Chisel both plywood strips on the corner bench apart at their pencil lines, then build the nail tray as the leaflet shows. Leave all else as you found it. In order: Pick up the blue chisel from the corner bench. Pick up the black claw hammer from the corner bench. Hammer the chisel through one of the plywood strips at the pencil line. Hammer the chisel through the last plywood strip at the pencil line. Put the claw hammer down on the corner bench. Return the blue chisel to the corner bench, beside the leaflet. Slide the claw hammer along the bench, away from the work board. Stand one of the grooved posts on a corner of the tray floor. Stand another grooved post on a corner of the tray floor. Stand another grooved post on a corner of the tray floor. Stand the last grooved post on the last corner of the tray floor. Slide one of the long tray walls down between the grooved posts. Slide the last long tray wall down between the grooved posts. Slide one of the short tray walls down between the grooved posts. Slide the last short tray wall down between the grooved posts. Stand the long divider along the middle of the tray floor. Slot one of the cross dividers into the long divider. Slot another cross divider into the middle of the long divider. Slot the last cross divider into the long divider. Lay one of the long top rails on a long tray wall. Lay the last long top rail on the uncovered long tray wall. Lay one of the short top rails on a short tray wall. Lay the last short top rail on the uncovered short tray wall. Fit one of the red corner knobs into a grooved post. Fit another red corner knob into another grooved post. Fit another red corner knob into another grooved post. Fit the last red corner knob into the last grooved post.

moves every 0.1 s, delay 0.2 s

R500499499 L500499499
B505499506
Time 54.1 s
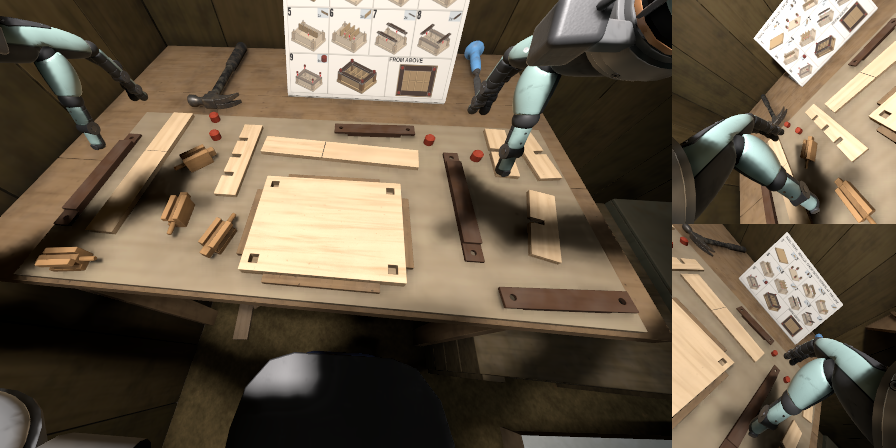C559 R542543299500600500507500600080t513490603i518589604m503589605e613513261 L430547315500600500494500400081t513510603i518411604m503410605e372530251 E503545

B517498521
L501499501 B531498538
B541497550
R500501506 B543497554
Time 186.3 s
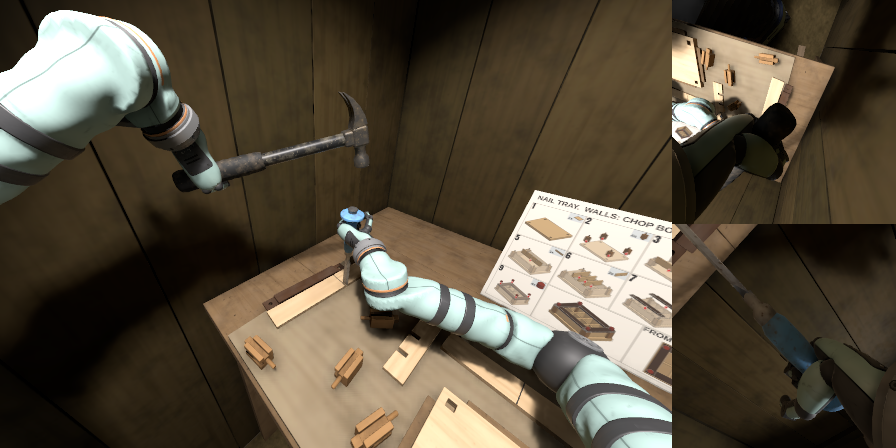C530 R517570369535489593407484534000t496525598i518534562m504531558e590589294 L449552348481537591467410530000t516448582i517469562m504469562e401544277 E491521

L495408493504500469500
L499471492502501487500
L504563499498501518500t505486484
L506612504495500536500e500545512
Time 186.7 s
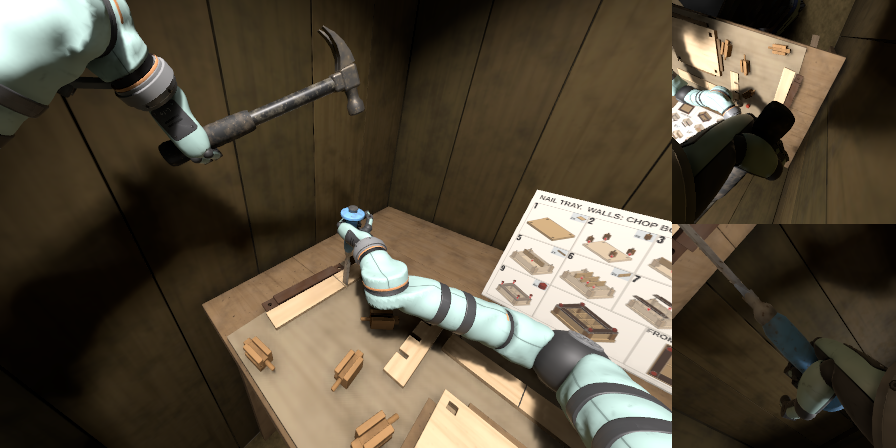C530 R517570369535489593407484533000t496525598i518534562m504531558e590589294 L448531348490538592447420527000t516448582i517469562m504469561e401535275 E491521

L502520503499500505500
L497406498504500468500
L495408493504500469500
L499471492502500487500
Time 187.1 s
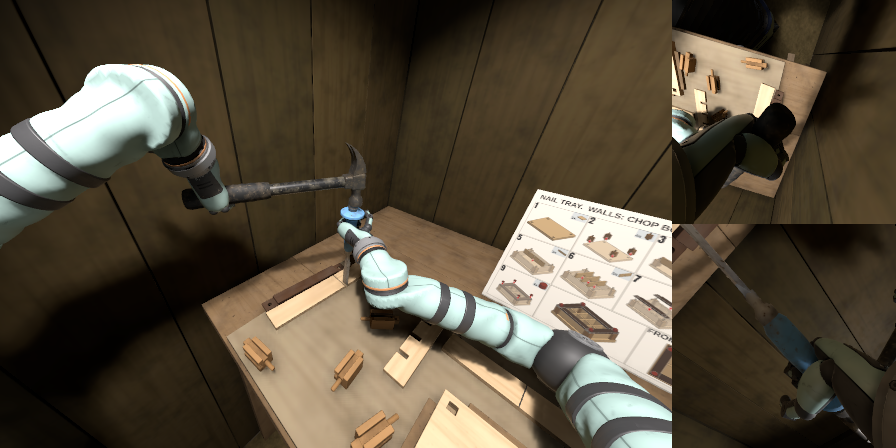C531 R517570369535490593407484534000t496525598i518534562m504531558e589589292 L448535348488539591451417528000t516448582i517469562m504468563e402537274 E491521

L504564499497501519500
L506612504494500536500
L502521503499500505500
L496407498505500468500
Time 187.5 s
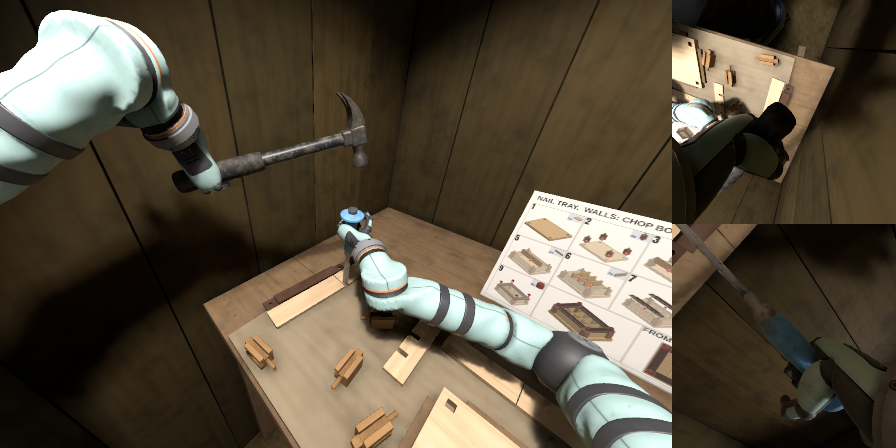C530 R516570369535490593407484533000t496525598i518534562m504531558e590589293 L449554348481538590467411531000t516448582i517469562m504470562e401544276 E491521

L495407493505500469500
L499469493502500487500
L504563499497501518500t504486484
L506612503494501536500e501544513
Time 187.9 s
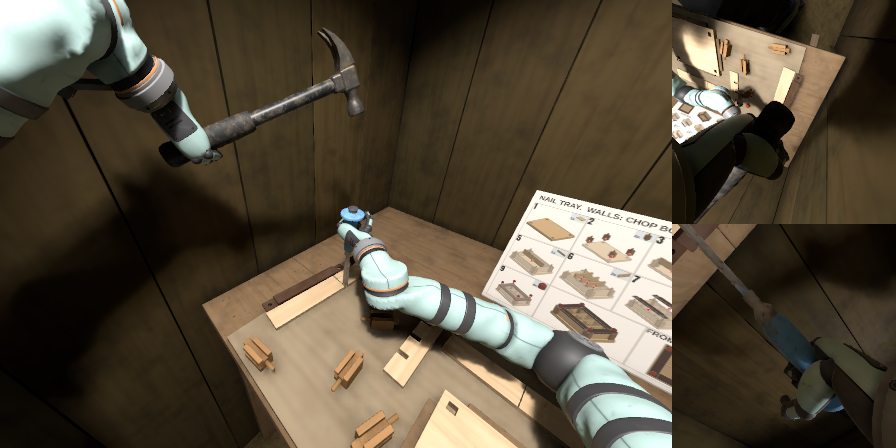C530 R517570369535489593407484533000t496525598i518534562m504531558e590589294 L448531348490538592447420527000t516448582i517469562m504469561e401535275 E491521

L502521502499500505500m500500495
L497407499505499468500
L495406494504500469500
L499470492502501487500m501502492
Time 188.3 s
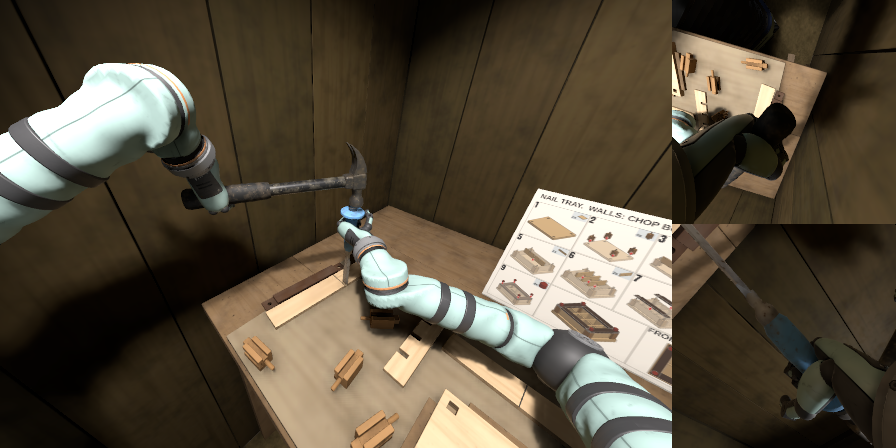C531 R517570369535491593407484534000t496525598i518534562m504531558e590589292 L448535348488538591451417528000t516448582i517469562m503467563e401537274 E491521

L504564499498501519500
L506612503495500536500
L502521503498499505500
L496407499504500468500t505486484
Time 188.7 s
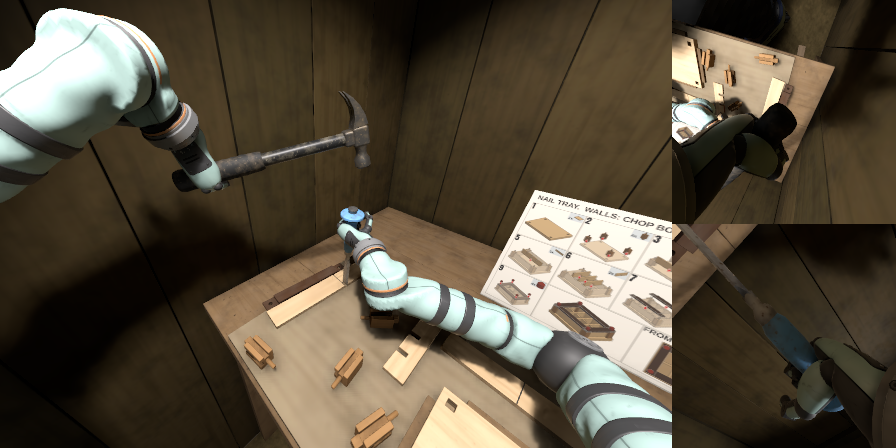C530 R517570369535489593407484534000t496525598i518534562m504531558e590589294 L449552348481537591467410530000t516448582i517469562m504469562e401544277 E491521

L495407493504500469500
L498458492503500483500
hold
hold
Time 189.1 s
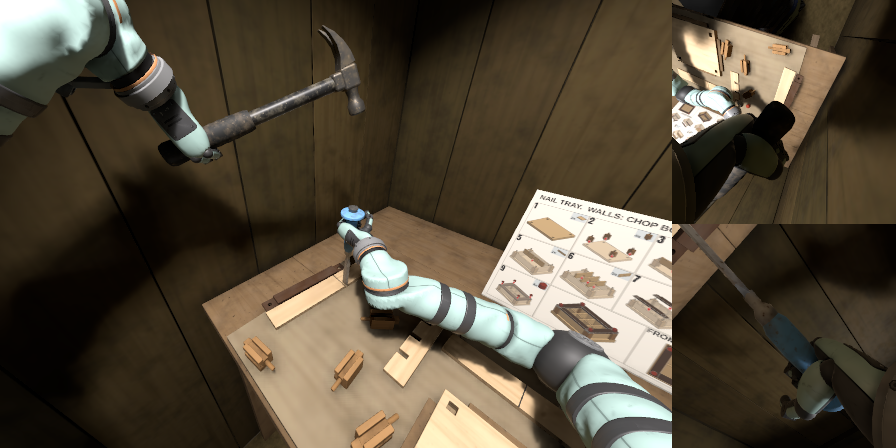C530 R517570369535490593407484534000t496525598i518534562m504531558e590589294 L448525347492538592441424527000t516448582i517469562m504469562e401534274 E491521

hold
hold
hold
hold
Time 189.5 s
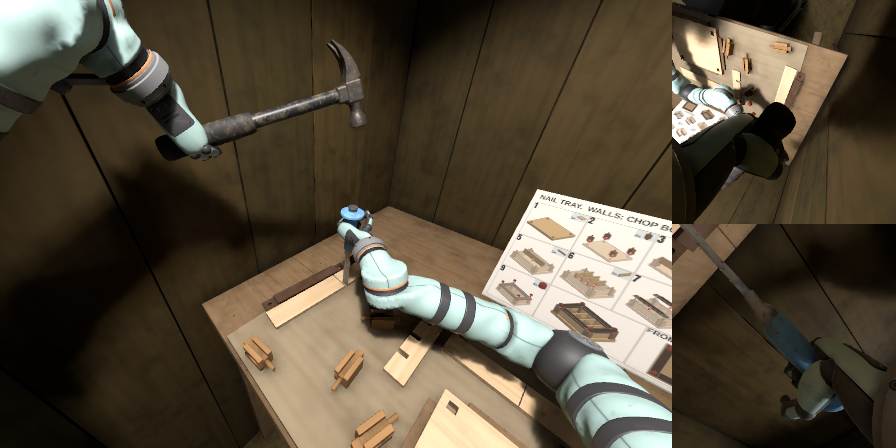C531 R517570369535490593407484534000t496525598i518534562m504531558e590589293 L448525348492538592442423527000t516448582i517469562m504468563e402534273 E491521

hold
hold
R500498498
R500494498
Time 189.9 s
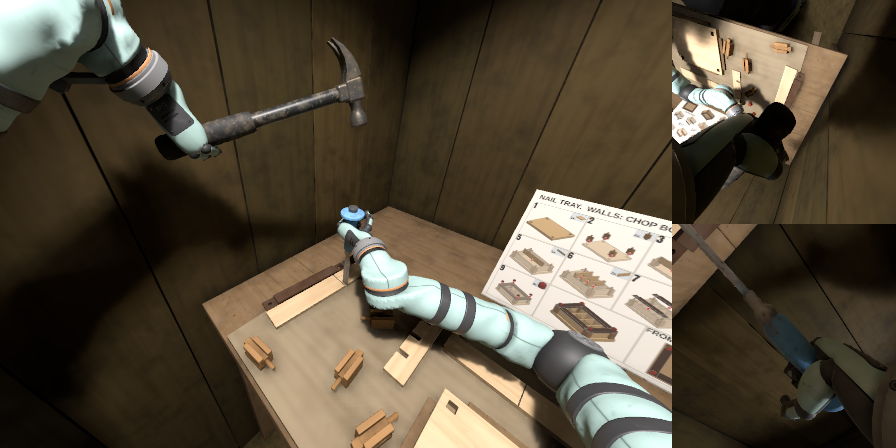C531 R517570369535490593407484534000t496525598i518534562m504531558e590589293 L448525348492538592442423527000t516448582i517469562m504468563e402534274 E491521

R501491497501500500500
R501490497
R500492497
R500495497500500500500
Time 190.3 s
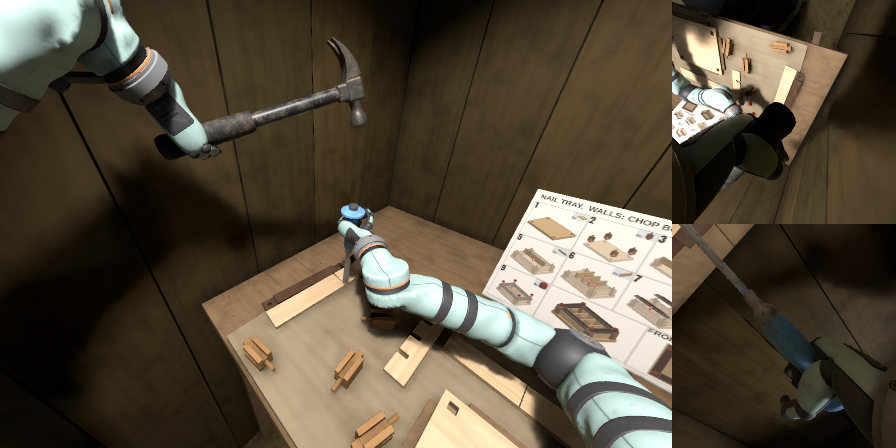C531 R517568368535490593407484533000t496525598i518534562m504531558e590588293 L448525347492538592442423527000t516448582i517469562m504468563e402533273 E491521

hold
hold
hold
hold
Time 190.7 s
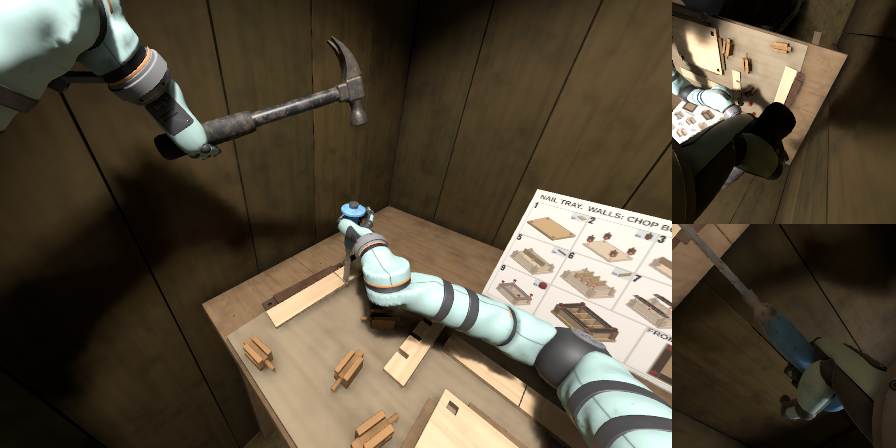C531 R517567368535489593407484533000t496525598i518534562m504531558e590588293 L448525347492538592442423527000t516448582i517469562m504468563e402533273 E491521

hold
R499497497
hold
hold
R500498498499500501500
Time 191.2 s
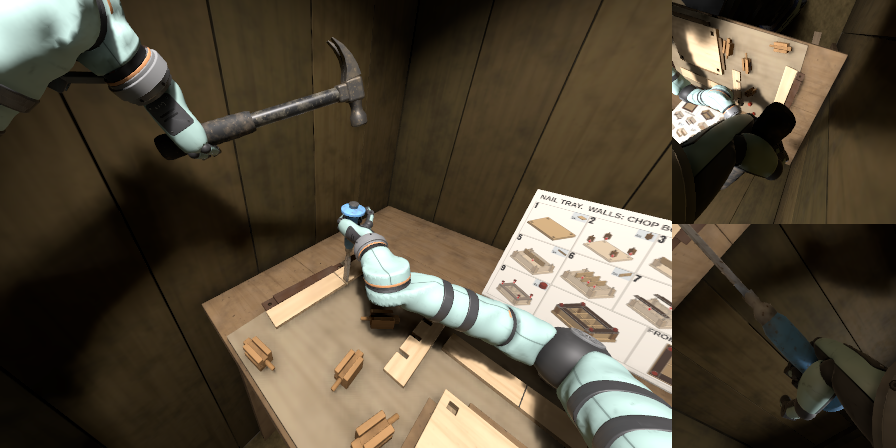C531 R516567368535489593407484533000t496525598i518534562m504531558e590588293 L448525347492538592442423527000t516448582i517469562m504468563e402533273 E491521

hold
Rt500509501i499499492m501502496
Rt503517499m501502495
Rt506523495m502502494
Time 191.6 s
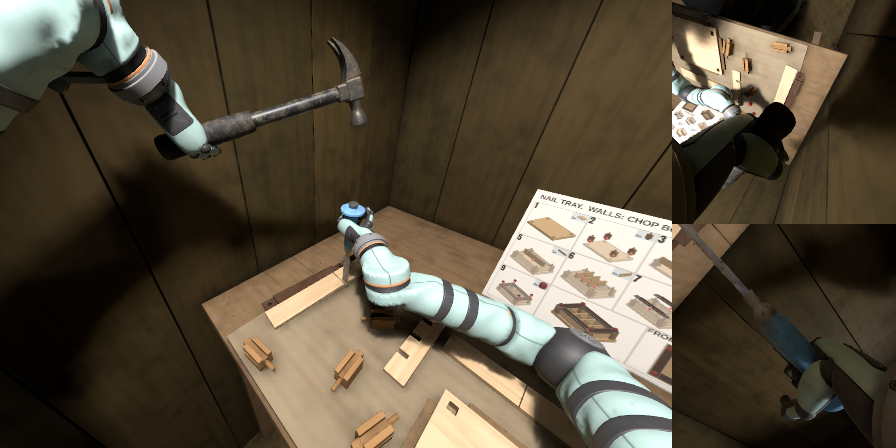C531 R516567368535490593407484534000t496525598i518534562m504531558e590588293 L448525347492538592442423527000t516448582i517469562m504468563e402533273 E491521

Rt509524491
Rt510522488
Rt511521487
Rt510520487m500502495
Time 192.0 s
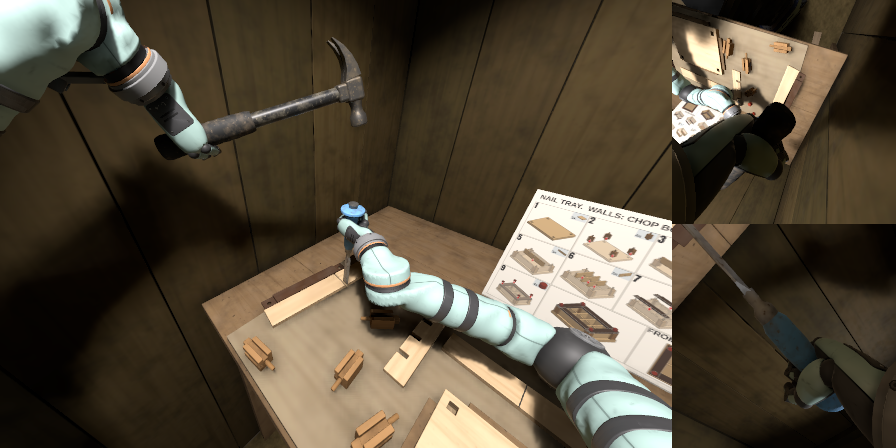C531 R516567368535490593407484533000t500543595i517532559m505530556e590588293 L448525347492538592442423527000t516448582i517469562m504468563e402533273 E491521

Rt510520487m499502494
Rm497502493
Rm496501493
hold
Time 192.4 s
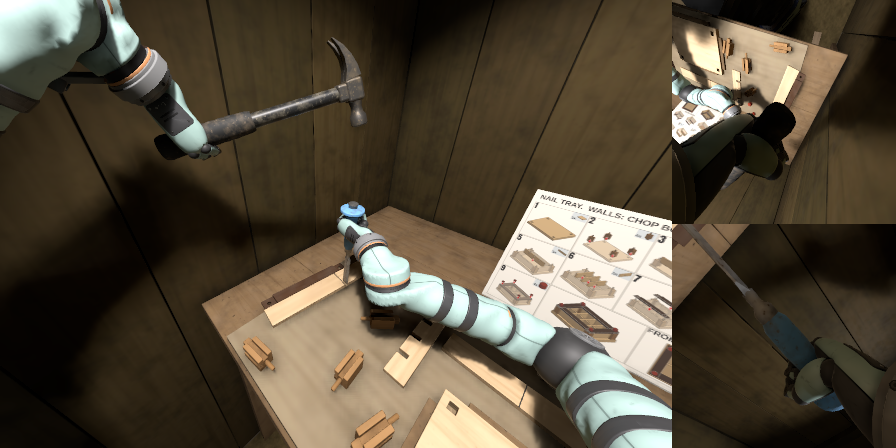C531 R516567368535490593407484534000t503547592i517532560m505531556e590588293 L448525347492538592442423527000t516448582i517469562m504468563e402533273 E491521

hold
hold
R501498498500499500500 L498501493500500498500
R502498496500498500500 L494506486500500499500
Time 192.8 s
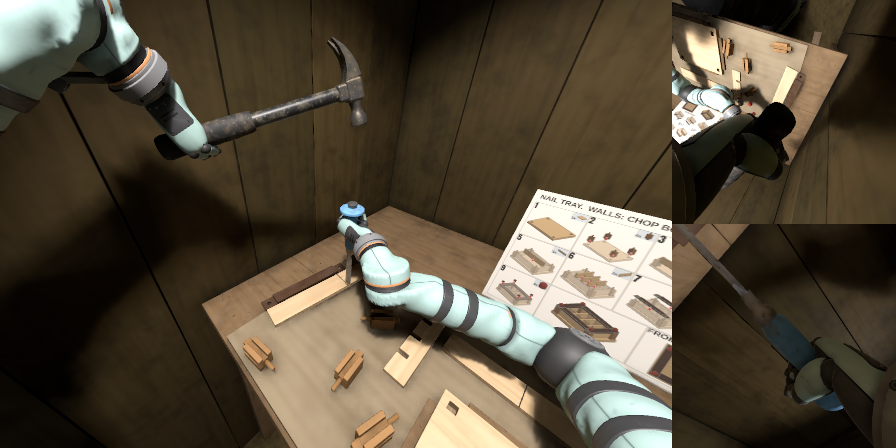C531 R516567368535490593407484534000t502547592i517532559m503531556e590588293 L448525347492538592442423527000t516448582i517469562m504468563e402533273 E491521

R504498494500497500500 L489513477500499502500
R506498492500496500500 L485519469499499505500
R508499491500495500500 L482524465498499506500
R508499490500494500500 L481526464498498506500
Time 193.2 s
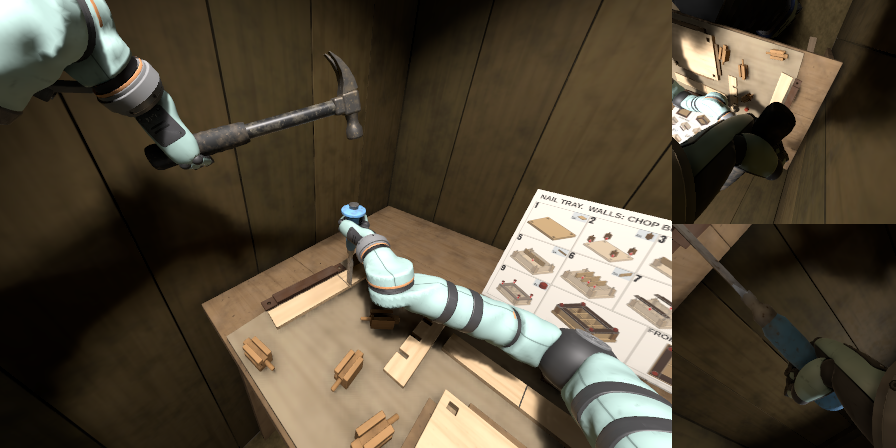C531 R518567367532490594406484530000t502547592i517532559m503531556e593587291 L444530340489537592448419526000t516448582i517469562m504468563e394535267 E491521

R508499491500494500500 L482528466498498506500
R507500492500495500500 L485531470498499505500e480515480
R505499494500497500500 L492536481498499502500
R503499496499498500500 L498541491499499499500
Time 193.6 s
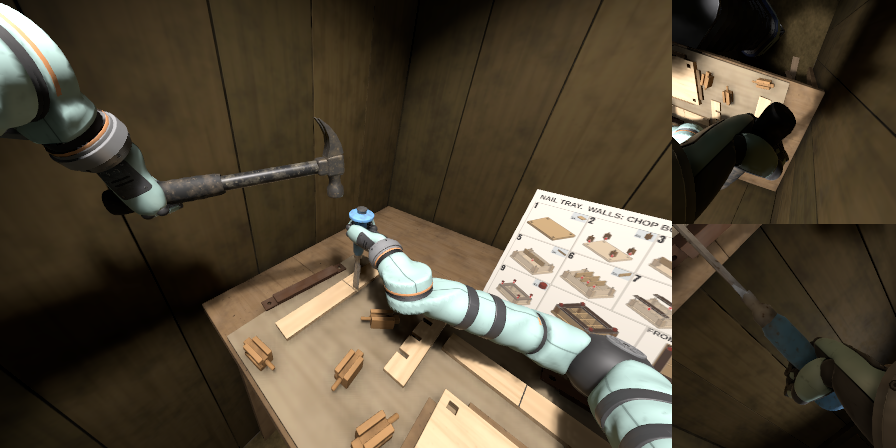C531 R521568363523490597404484521000t503547592i517532559m503531556e600585288 L435545325481536591462412527000t516448582i517469562m504468563e383539258 E491521

R502499498 L502545498
L505547501
L507547501
L507546501500500496500
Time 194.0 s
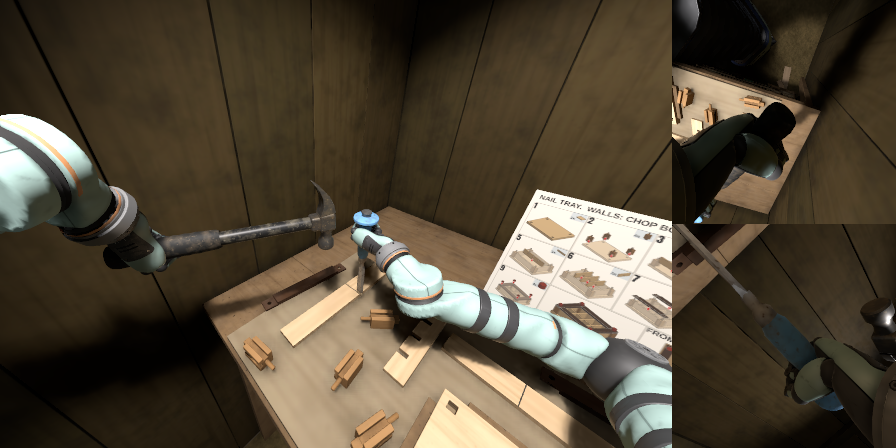C531 R522569362521490597403484520000t503547592i517532559m503531556e602585287 L435563324479536591464411527000t516448582i517469562m504468563e380550257 E491521

L506545501
L507543502e502538500
L510536504
L512527507
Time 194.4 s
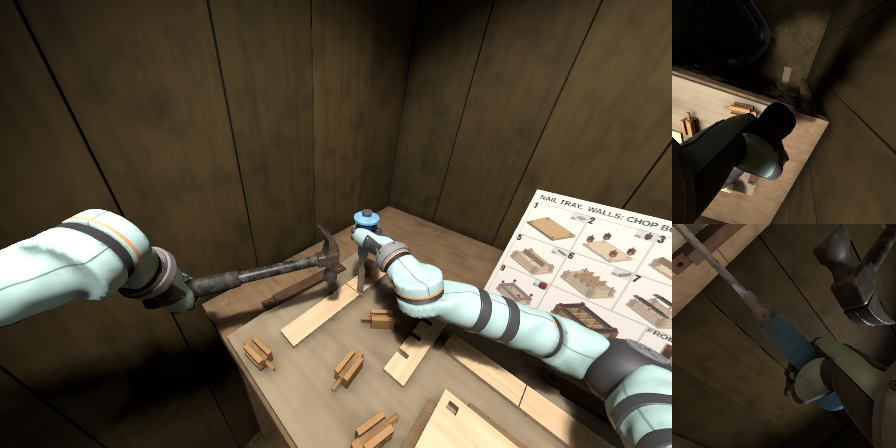C531 R522568362521490597403484520000t503547592i517532559m503531556e602585287 L437585325478537590464411528000t516448582i517469562m504468563e381564258 E491521

L514518509
L514511510
L511506507
L507502503
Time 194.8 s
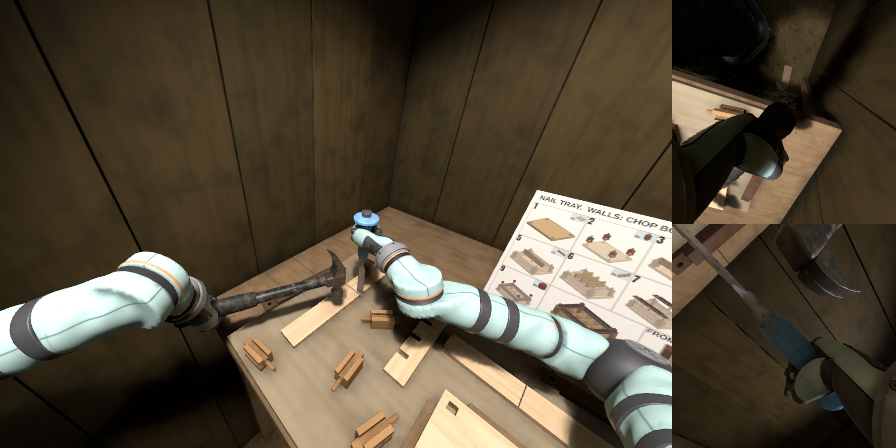C531 R522569362521490597403484520000t503547592i517532559m503531556e602585287 L443598330478537590464411528000t516448582i517469562m504468563e386572263 E491521

hold
L501497499
hold
L501497498
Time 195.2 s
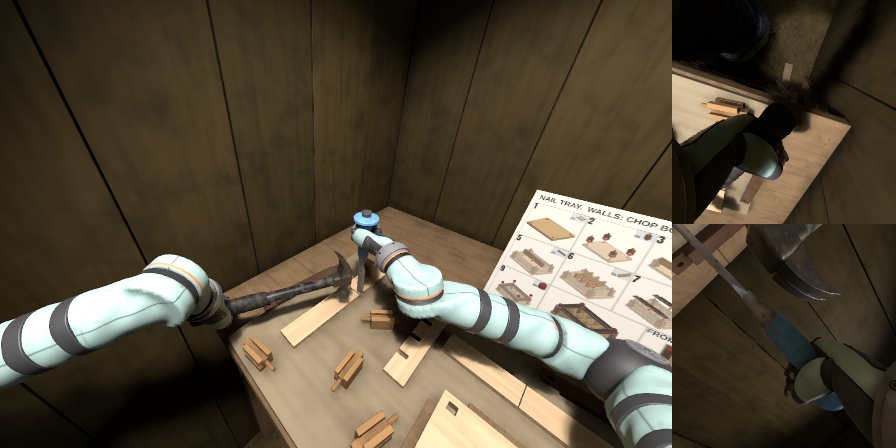C531 R522569362521490597403484520000t503547592i517532559m503531556e602585287 L445599332478537590464411528000t516448582i517469562m504468563e387573264 E491521

hold
hold
L500501499
L499506500
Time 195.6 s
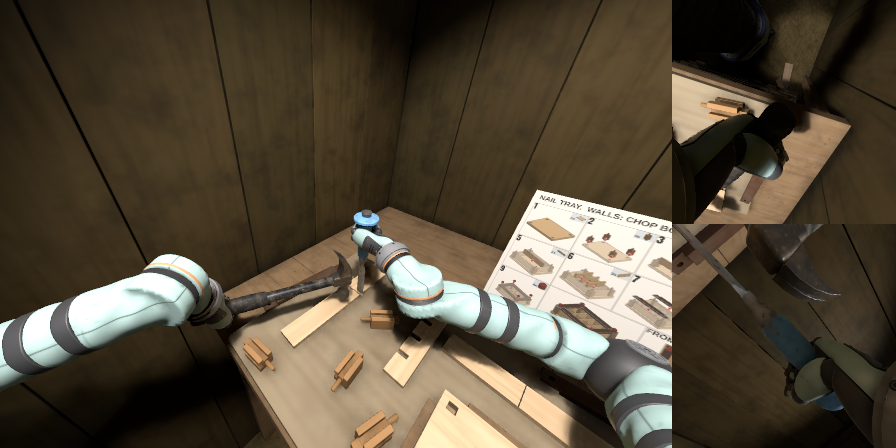C531 R522569362521490597403484520000t503547592i517532559m503531556e602585287 L445599332478537590464411528000t516448582i517469562m504468563e387573264 E491521

L499509500
L499509500
L499508499500500497500
L499506499
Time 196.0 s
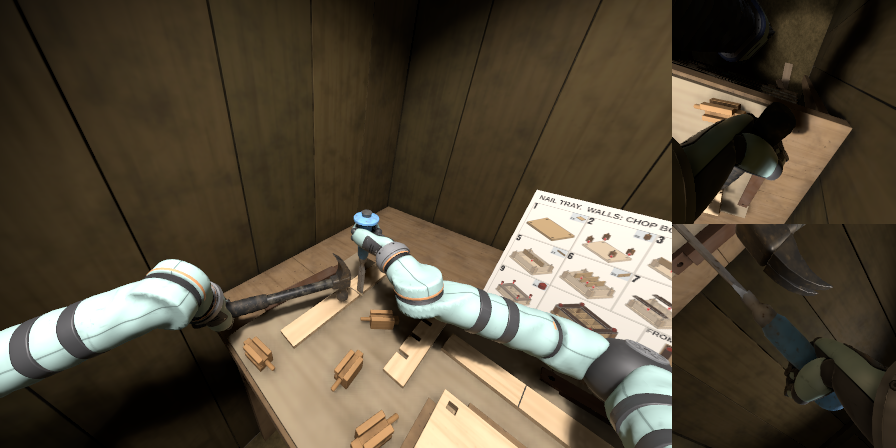C531 R522569362521490597403484520000t503547592i517532559m503531556e602585287 L444604333478537590464411528000t516448582i517469562m504468563e388576263 E491521

L500503498500500498500
L500500498499500500500
L500499498499500501500
R500497499500500501500 L500500498499500500500
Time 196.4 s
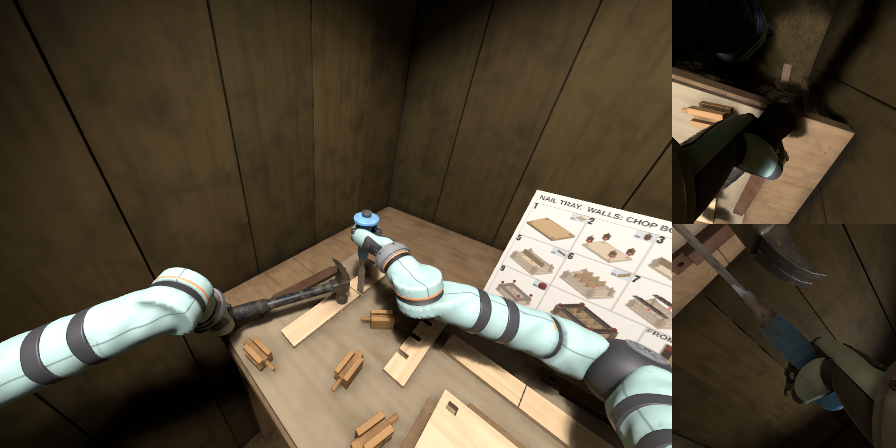C530 R522569362521490597403484520000t503547592i517532559m503531556e602585287 L444606333478538590466411529000t516448582i517469562m504469562e388577263 E491521

R500495499
R500493498 Lt504486484
R500492498
R500492498
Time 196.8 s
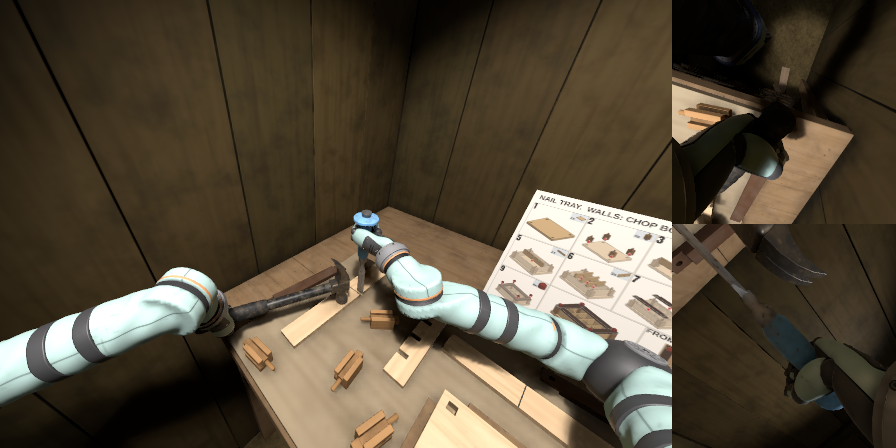C531 R522568363521490597403484520000t503547592i517532559m503531556e602585287 L444607333477538589467411530000t516448582i517469562m504469562e388577264 E491521

R500492498
R500493498
R500493499
R500493499
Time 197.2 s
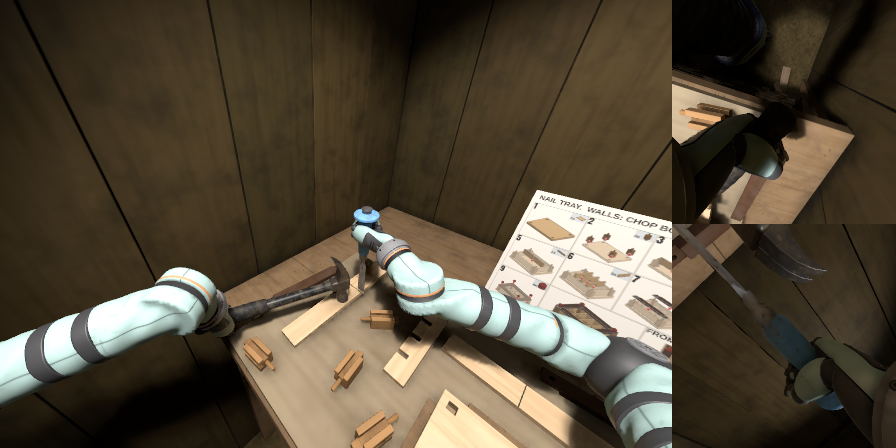C530 R522566362521489597403484520000t503547592i517532559m503531556e602584288 L444607333477538589466411530000t516448582i517469562m504469562e388577263 E491521

R500494498
hold
hold
hold
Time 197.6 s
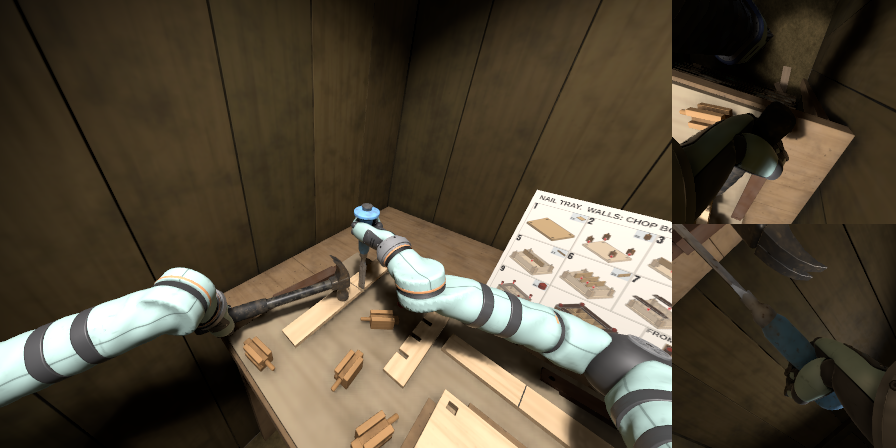C530 R522565362521489597403484519000t503547592i517532559m503531556e602583288 L444607333478538590466411530000t516448582i517469562m504469562e388578263 E491521

hold
R500500499 L501496498
R500503498 L501492497
R500505498e500501500 L502487497501500500500
R500506498 L502484496501500499500
R500506498 L497483493
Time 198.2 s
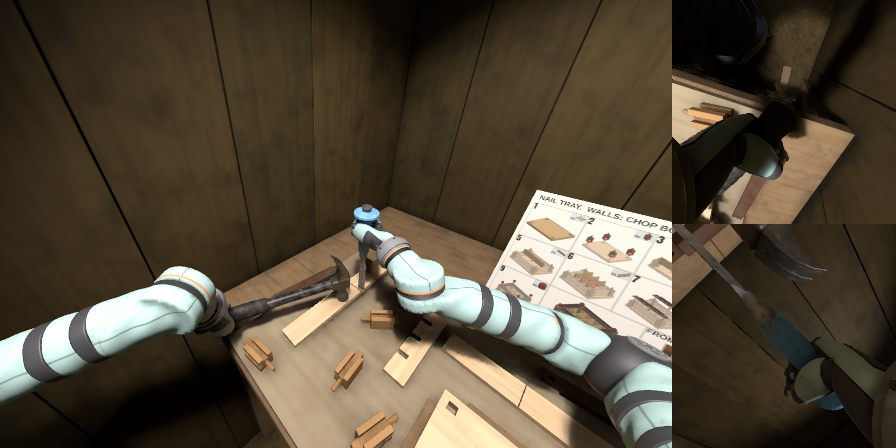C531 R522566362521489597403484519000t503547592i517532559m503531556e602584287 L444605333477538590466411530000t516448582i517469562m504469562e388576264 E491521

R500505498 L491484489501500498500t505486484
R500502498 L482487482
L473490476501500496500
L468493474e473496462
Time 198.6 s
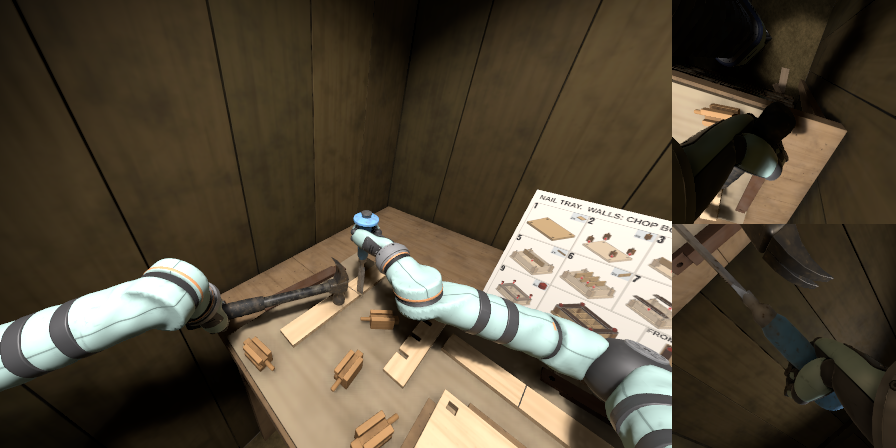C531 R522570362521490597403484520000t503547592i517532559m503531556e602585287 L441600329477537590468410529000t516448582i517469562m504468563e384571260 E491521

R498498498500500499500 L466494473t506486484
R494497494503500496500 L466495473
R490496489506500494500 L467494473
R487497486508500492500 L468494474
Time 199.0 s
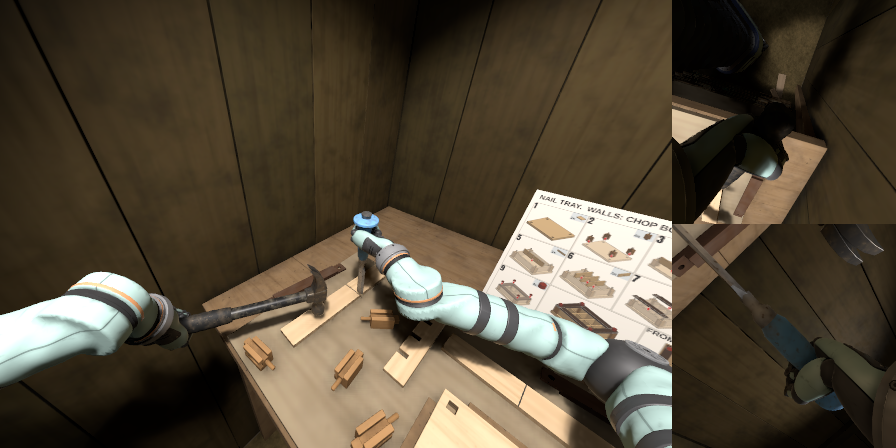C531 R521569362521488597403486519000t503547592i517532559m503531556e602585287 L425597317477537590468410529000t516448582i517469562m504468563e373566243 E491521

R486497485508500491500 L471495475
R486498485508500491500 L479495481
R486499485508500491500 L487496489
R486500486508500491500 L495497495
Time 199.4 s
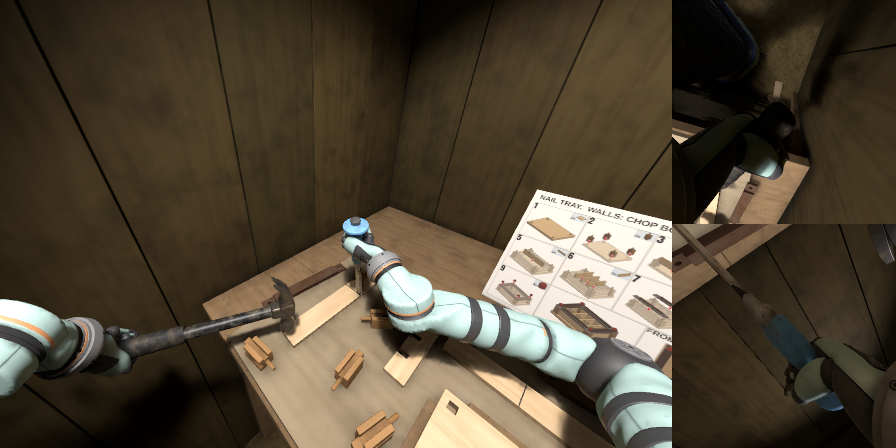C530 R514568356518473595402497518000t503547592i517532559m503531556e599587289 L412596308477537590468410529000t517448582i517469562m504468563e367556225 E491521

R486501486509500491500 L500497498
R486502485509500491500
R487503485508500491500e493500504
R487503485508500491500
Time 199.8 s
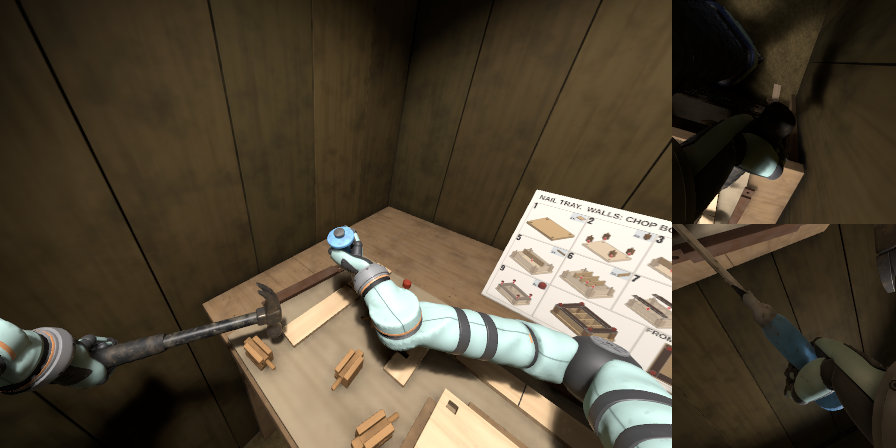C531 R507569350514459590402508519000t503547592i517532559m503531556e595589290 L411596306477537590468410529000t517448582i517469562m504468563e367554222 E491521

R487504485508500491500
R487505486508499491500
R488505488508499492500
R492501491505500495500
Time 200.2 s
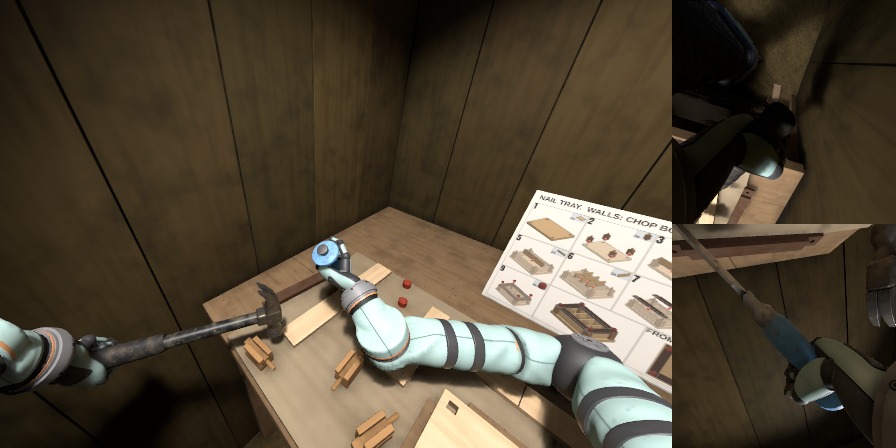C530 R502571344508448585404518520000t503547592i517532559m503531556e592590292 L411596307477537590468410529000t517448582i517469562m504468563e367554222 E491521

R496496494
R498494496500500499500
R499494496
R500495497
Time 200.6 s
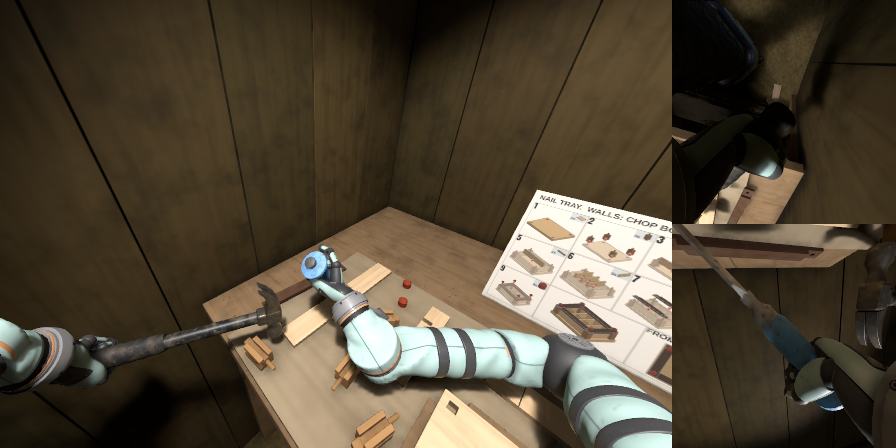C530 R498572341504442582405523521000t503547592i517532559m503531556e590590293 L411596307477537590468410529000t517448582i517469562m504468563e367554222 E491521

hold
hold
hold
hold
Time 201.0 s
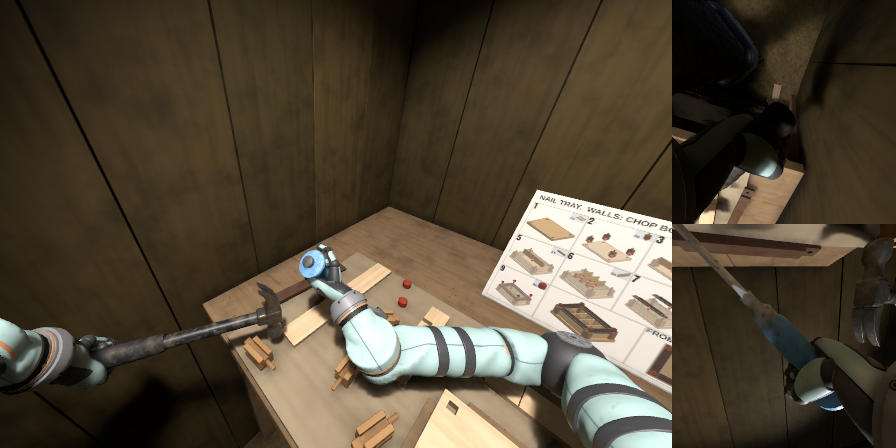C530 R498571341504442582405524521000t503547592i517532559m503531556e590590293 L411596307477537590468410529000t517448582i517469562m504468563e367554222 E491521

hold
R502498499
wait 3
R504496502498500502500 L504490500501500495500
R507493508496500505500 L506481503
R512490516493501509500 L508469507501500494500
R517488522490501512500e504493501 L510458510501500493500
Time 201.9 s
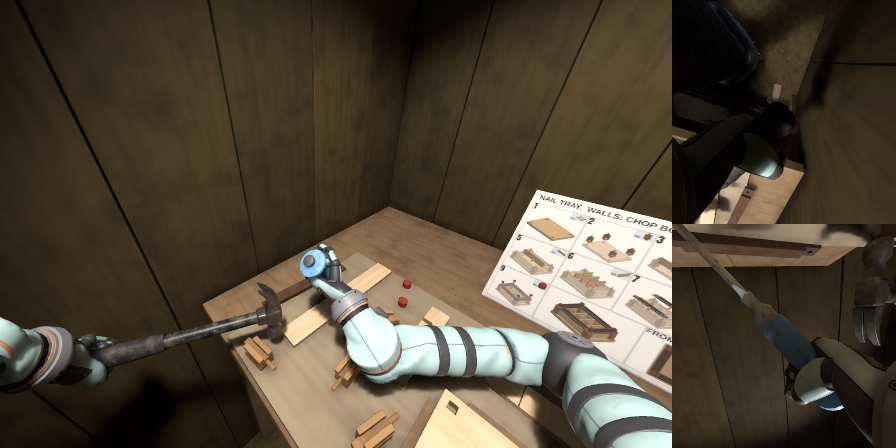C530 R499570343506445583404521520000t503547592i517532559m503531556e591589293 L411593307477537590468410529000t517448582i517469562m504468563e367553223 E491521

R519487526488501513500 L512450511501500493500
R519487527488501514500 L513448512501501493500
R519490527488501514500 L512448512502501493500
R519493527487501514500 L512448512502500493500
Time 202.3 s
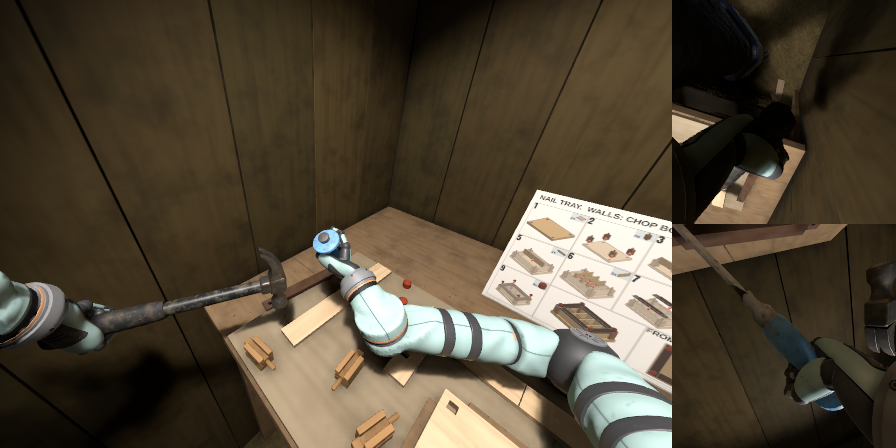C531 R507566355516462591402505520000t503547592i517532559m503531556e593587293 L415574312479538590464411529000t517448582i517469562m504468563e369549231 E491521

R519495526488501514500 L513448512501500493500
R518496524489501513500 L514450514501500492500
R514497518491501510500 L518455519503500490500
R509497510494501506500 L523461524503501489500
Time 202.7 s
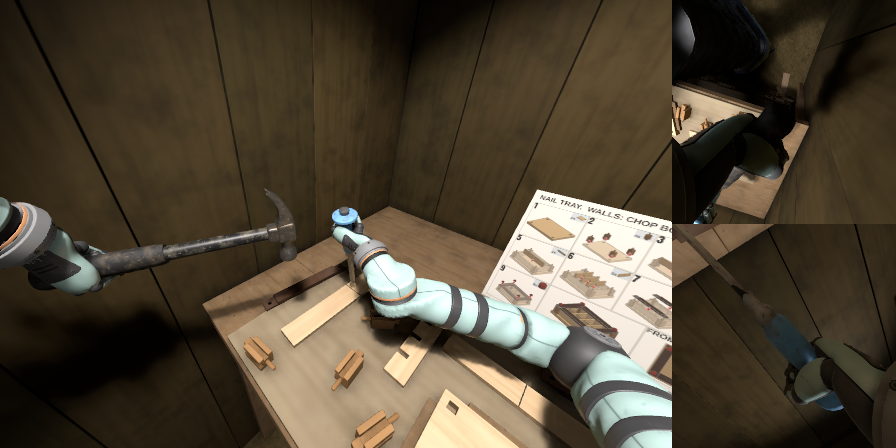C531 R514565366523480595403490521000t503547592i517532559m503531556e594585292 L420555317481539590461413529000t517448582i517469562m504468563e374543243 E491521

R504498504497500503500 L527466528503501489500
L530469530503500489500
L530470531503501489500
L530471531503501489500
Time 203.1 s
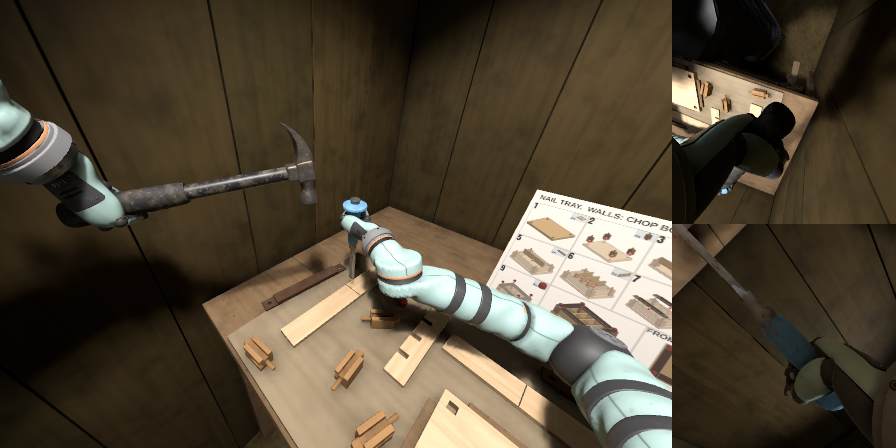C531 R517565370525489596404484523000t503547592i517532559m503531556e594585292 L430539329486539591453417528000t517448582i517469562m504468563e384538258 E491521

L529472530503501489500
L527474527503501489500
L519480519503500491500
L511487511503500493500
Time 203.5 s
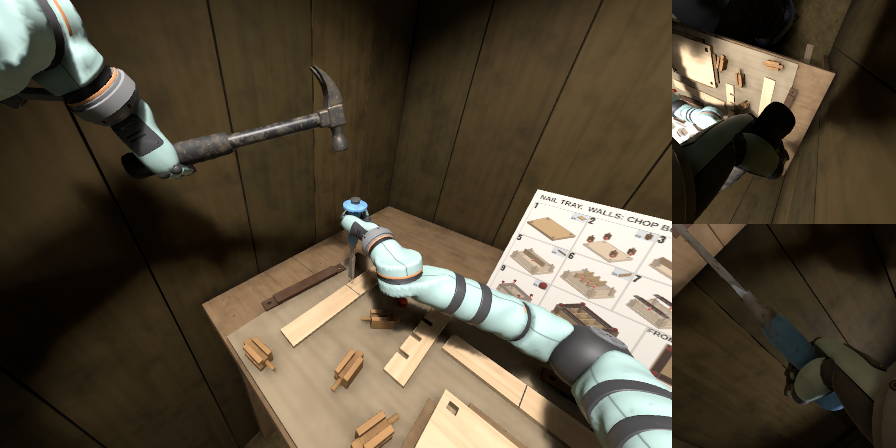C531 R517565370525489596404484523000t503547592i517532559m503531556e594585292 L443528344491540591445422528000t517448582i517469562m504468563e398533271 E491521

L505492504
hold
hold
hold
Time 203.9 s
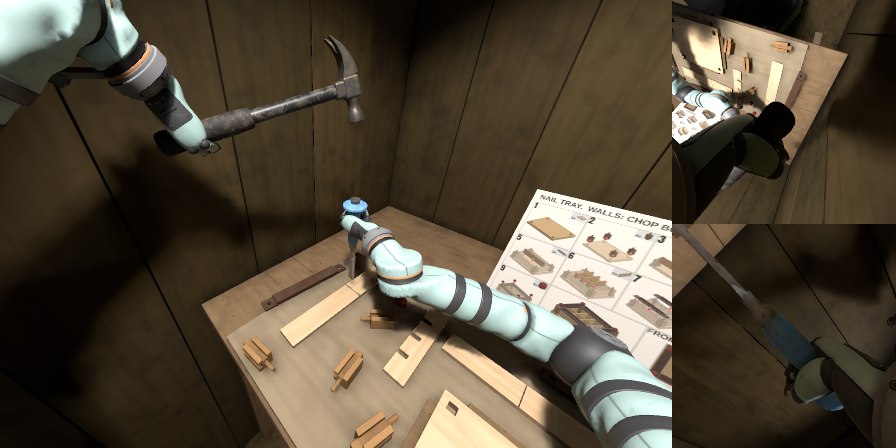C531 R517565370525489596404484523000t503547592i517532559m503531556e594585292 L447524349492538592442423527000t517448582i517469562m504468563e403532273 E491521

hold
hold
hold
hold
R499497498
